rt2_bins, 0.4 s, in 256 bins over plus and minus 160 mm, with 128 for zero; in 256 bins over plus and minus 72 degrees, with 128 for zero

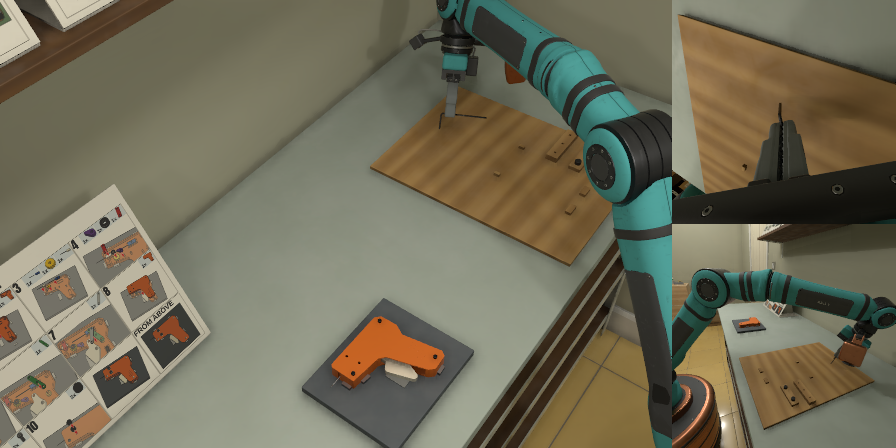R 907 -119 55, -31 29 -91, 67 -61 -42, 2. Camera -66 717 1060, 60 -34 -73, -53 -85 -4

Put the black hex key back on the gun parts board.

0 128 128 122 127 128 128 242
